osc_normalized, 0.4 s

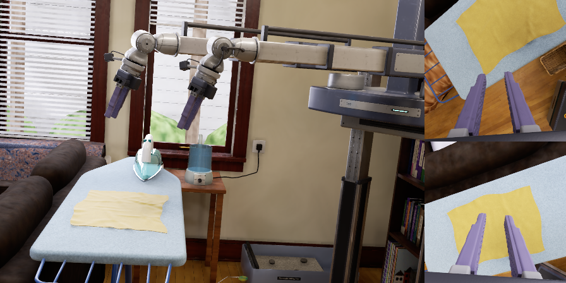R 834 -548 1165, 23 -26 -94, -92 -38 -12, 28. L 775 -299 1165, 25 -25 -94, -94 -30 -17, 28. Camera 1816 669 1373, -76 -63 -17, -65 76 8

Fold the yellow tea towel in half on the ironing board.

[0.351, -0.072, 0.027, -0.152, 0.066, 0.385, 0.31, -0.048, -0.430, 0.029, -0.199, 0.097, 0.402, 0.31]
